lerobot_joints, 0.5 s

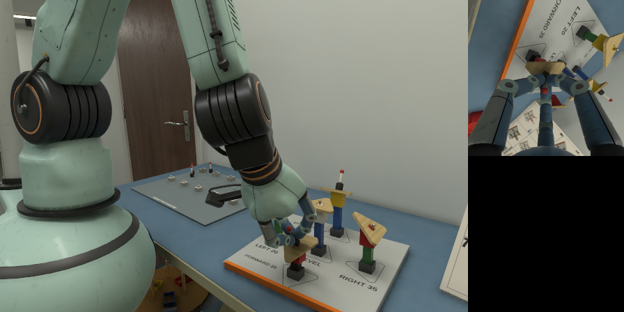R joints 73 26 136 76 36 -151, 226 -312 103, 53 5 -85, 84 11 53, 3, tips 0 -11 147, 7 5 146, -8 4 147. Torso joints 322. Base. Camera -153 -591 348, 66 72 -23, 73 -68 -4
{"j1.pos": 72.9, "j2.pos": 25.9, "j3.pos": 136.0, "j4.pos": 76.3, "j5.pos": 36.0, "j6.pos": -150.6, "grip.pos": 2, "thumb_x.pos": 0.0, "thumb_y.pos": -10.9, "thumb_z.pos": 146.7, "index_x.pos": 7.0, "index_y.pos": 4.6, "index_z.pos": 146.4, "middle_x.pos": -7.6, "middle_y.pos": 4.4, "middle_z.pos": 146.5, "t1.pos": 321.6, "forward.pos": 0.0, "left.pos": 0.0, "turn_left.pos": 0.0}

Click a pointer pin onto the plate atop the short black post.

{"j1.pos": 71.4, "j2.pos": 26.6, "j3.pos": 135.7, "j4.pos": 77.6, "j5.pos": 34.7, "j6.pos": -150.6, "grip.pos": 0, "thumb_x.pos": 0.0, "thumb_y.pos": -4.8, "thumb_z.pos": 145.8, "index_x.pos": 6.2, "index_y.pos": 1.7, "index_z.pos": 147.0, "middle_x.pos": -4.7, "middle_y.pos": 2.7, "middle_z.pos": 145.8, "t1.pos": 321.5, "forward.pos": 0.1, "left.pos": 0.0, "turn_left.pos": 0.0}
